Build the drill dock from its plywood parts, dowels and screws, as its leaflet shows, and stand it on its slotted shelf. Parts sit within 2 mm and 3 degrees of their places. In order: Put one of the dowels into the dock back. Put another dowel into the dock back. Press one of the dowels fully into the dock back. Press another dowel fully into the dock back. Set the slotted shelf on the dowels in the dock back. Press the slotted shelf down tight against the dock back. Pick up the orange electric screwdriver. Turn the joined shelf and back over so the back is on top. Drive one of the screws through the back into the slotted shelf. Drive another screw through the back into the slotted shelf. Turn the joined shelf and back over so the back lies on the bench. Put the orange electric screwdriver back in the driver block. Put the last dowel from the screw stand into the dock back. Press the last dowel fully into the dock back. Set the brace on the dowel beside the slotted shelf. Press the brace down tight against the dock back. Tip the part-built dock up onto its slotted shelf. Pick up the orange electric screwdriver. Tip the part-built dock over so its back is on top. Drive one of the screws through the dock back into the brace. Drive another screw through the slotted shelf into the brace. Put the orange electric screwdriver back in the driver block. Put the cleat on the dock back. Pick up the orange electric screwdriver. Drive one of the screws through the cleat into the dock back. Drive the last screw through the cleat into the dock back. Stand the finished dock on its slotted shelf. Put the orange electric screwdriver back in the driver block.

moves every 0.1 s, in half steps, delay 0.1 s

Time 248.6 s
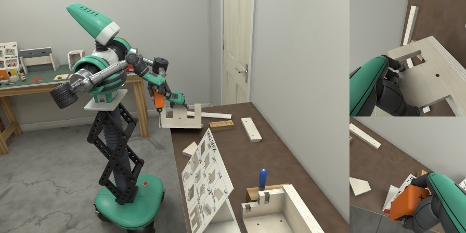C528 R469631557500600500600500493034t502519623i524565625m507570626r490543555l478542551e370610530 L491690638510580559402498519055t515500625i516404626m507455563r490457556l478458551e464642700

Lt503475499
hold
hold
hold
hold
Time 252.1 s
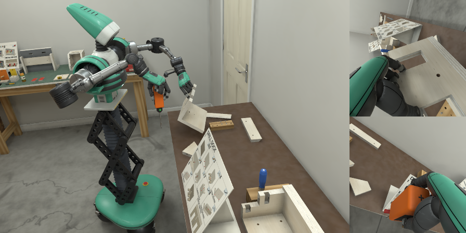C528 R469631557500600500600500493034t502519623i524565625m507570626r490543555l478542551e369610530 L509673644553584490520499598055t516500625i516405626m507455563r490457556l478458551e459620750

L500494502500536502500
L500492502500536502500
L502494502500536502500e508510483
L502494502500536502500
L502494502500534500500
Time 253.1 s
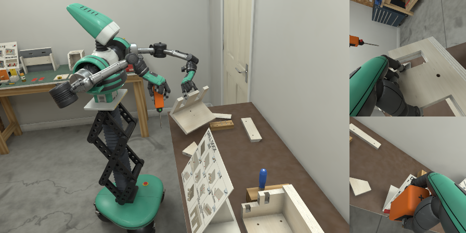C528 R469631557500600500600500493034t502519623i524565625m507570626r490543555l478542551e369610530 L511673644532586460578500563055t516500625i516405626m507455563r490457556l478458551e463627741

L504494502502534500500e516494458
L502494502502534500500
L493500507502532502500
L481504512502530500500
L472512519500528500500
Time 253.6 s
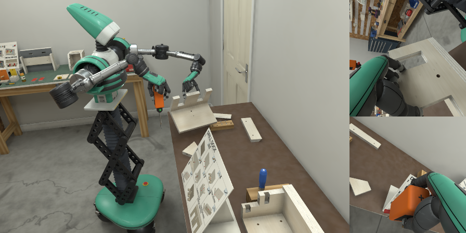C528 R470631557500600500600500493034t502519623i524565625m507570626r490543555l478542551e370610530 L510674644518587453594500535055t516500625i516405626m507455563r490457556l478458551e466627730

L466516523500526500500
L464518526502526500500
L468518523502526500500e499498506
L478526516500518502500
L487532509500510500500
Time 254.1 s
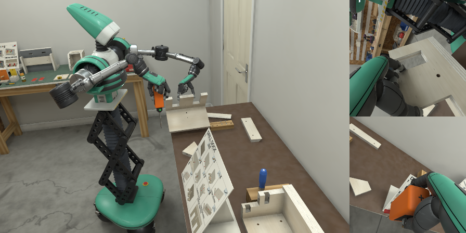C528 R469631557500600500600500493034t502519623i524565625m507570626r490543555l478542551e370610530 L501680650506587450599500512054t515500625i516405626m507455563r490457556l478458551e466629731

L492532503
L498526502
L498512502
hold
hold
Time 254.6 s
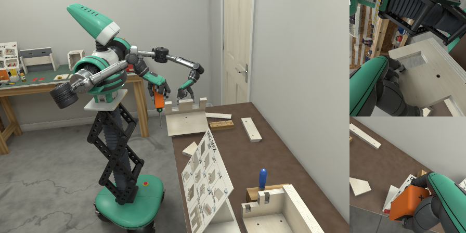C528 R469631557500600500600500493034t502519623i524565625m507570626r490543555l478542551e370610530 L501687650505587450600499509055t515500625i516405626m507455563r490457556l478458551e465633731

L498494502
hold
hold
L497502508496498500500t501462497i501532500
L496510519494498501500t501465497i501529500
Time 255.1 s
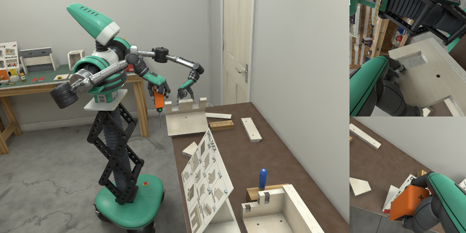C528 R469631557500600500600500493034t502519623i524565625m507570626r490543555l478542551e370610530 L500688650505586450600499509055t515500625i516405626m507455563r490457556l478458551e465633731

L495514531490498499500t501467498i501527501
L496514537488498499500t500469499i500526501
L496516541486500499500t501470499i500525501
L496518541486500499500t501471499i500524501
L494520541486500499500e481508536
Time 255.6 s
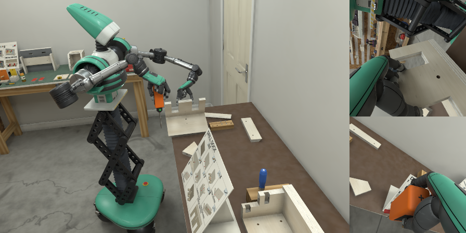C528 R469631557500600500600500493034t502519623i524565625m507570626r490543555l478542551e370610530 L500692658507580441599499510055t515500625i516404626m507455563r490457556l478458551e461637739

L494522539486500499500t501472499i499524501
L494524539486500499500t502472499i499523501
L496526537486500499500t502473499
L495526535488500499500
L495524533490500499500
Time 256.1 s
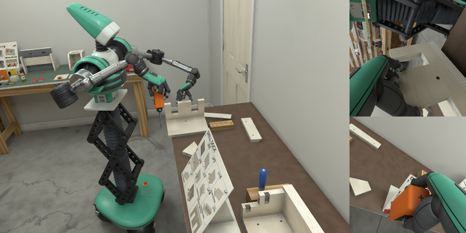C528 R469631557500600500600500493034t502519623i524565625m507570626r490543555l478542551e370610530 L498699668508572431599499510055t515499625i516404626m507455563r490457556l478458551e456640747

L496522524
L498518518
L497512514
L497510510
L499504506
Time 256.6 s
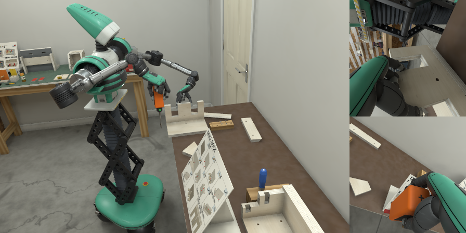C528 R469631557500600500600500493034t502519623i524565625m507570626r490543555l478542551e370610530 L498705673508569428599499510055t515499625i516404626m507455563r490457556l478458551e453643750

hold
Lt503473500i499523502
hold
L498500502t503480501i500517502
Lt501493500i500506501
Lt500501500i501500500
Lt500501500i500499500
Lt500501500i500499500
Lt500501500i500499500
L500500500t500506500i500495499m500500502r500501501l500501501
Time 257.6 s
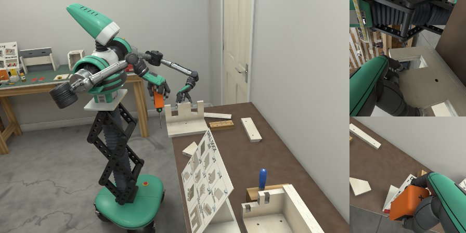C528 R469631557500600500600500493034t502519623i524565625m507570626r490543555l478542551e370610530 L498706674508569428599499510059t514502624i515401626m507455563r490457556l478458551e453643750

Lt501512498i500494498m500501506r501503503l500501504
Lt501508498m500500506r500502506l500501503
Lm500500506l501501505
Lm500500505r500500503l501501504
Lm500501504r500500502l501501504
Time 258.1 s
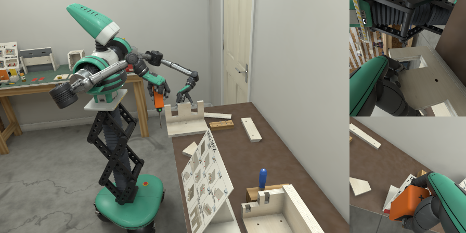C528 R469631557500600500600500493034t502519623i524565625m507570626r490543555l478542551e370610530 L498706673508569428599499510071t515512623i515397625m507456570r490460562l478460556e453643750

Lr500500502
Lm500500501r500500502
Lr500500502
Lr500500502
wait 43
Rt509536489i497484494m500482492
hold
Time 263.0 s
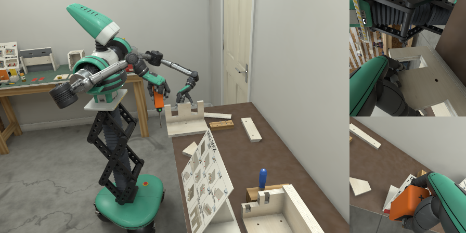C528 R469631557500600500600500493034t502519623i524565625m507570626r490543555l478542551e370610530 L498706673508569428599499510071t515512623i515396624m507456574r490460566l479461559e453643750

hold
Rm498484494
hold
L500490500
Rt513535491 L500470500
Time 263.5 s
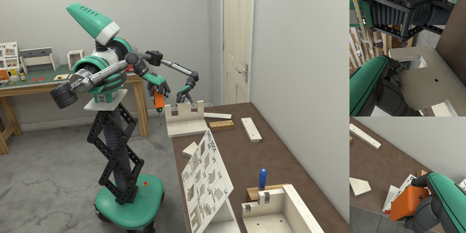C528 R469631557500600500600500493033t500519622i523565625m509570625r490543555l478542551e370610530 L498706673508569428599499510071t515512623i515396624m507456574r490460566l479461559e453643750

L498450502e500476516
L498434504e498470520
L499422508e496468522
L498408516e493466527
L498410522498494504500e487468531
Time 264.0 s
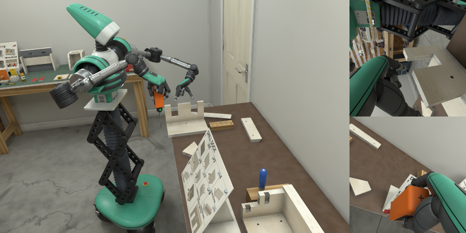C528 R469631557500600500600500493034t502519623i523565625m509570625r490543555l478542551e370610530 L498692674508569429599499511071t515512623i515396624m507456574r490460566l479461559e452637754

L502436524497480510500
L508460523495470515500
L510476521495466515500
Rt512536490m497483494 L512484519495466515500
L512486519495466515500
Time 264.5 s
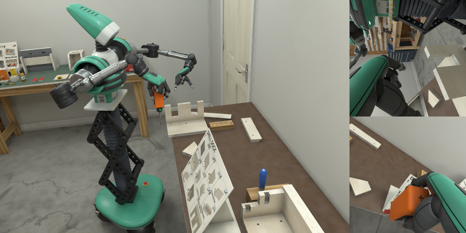C528 R469631557500600500600500493034t502519623i523565625m509570625r490543555l478542551e370610530 L499676680516569429595508530071t515512623i515396624m507456574r490460566l479461559e447632763

L510486519495466515500
L510484519495464515500
L510486519496464517500
L510486519497466514500
L510484519497466514500e474482523
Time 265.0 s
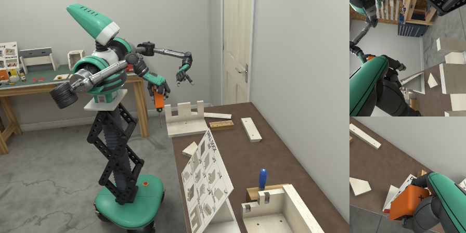C528 R469631557500600500600500493034t503519623i523566625m508570626r490543555l478542551e370610530 L503672685529570435578522558071t515512623i515396624m507456574r490460566l479461559e439631770

L512484519495466515500e472480523
L512484519495466515500
L510486517495464515500
L508484517495464515500
L508484519497466514500
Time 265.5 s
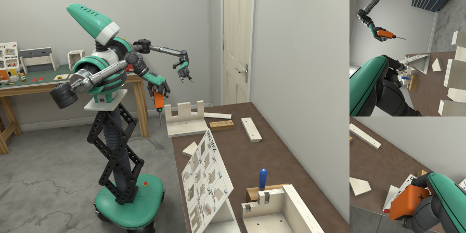C528 R469631557500600500600500493034t503519623i523566625m508570626r490543555l478542551e370610530 L507668691539573444551534579071t515512623i515396624m507456574r490460566l479461559e431626776

L508486521497466514500
L506486521495466515500
L504486522495466515500
L504486522495464515500
L502486522497464514500
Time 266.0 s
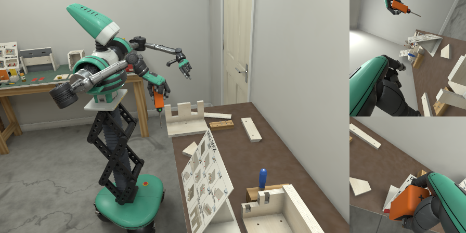C528 R469631557500600500600500493034t503519623i523566625m508570626r490543555l478542551e370610530 L509665697545577455518541589071t515512623i515396624m507456574r490460566l479461559e423622780

L502486522497466514500
L502486522495466515500
Ri498485495m498482493 L502486524495464515500
L502486524497464514500
L502486522497466514500
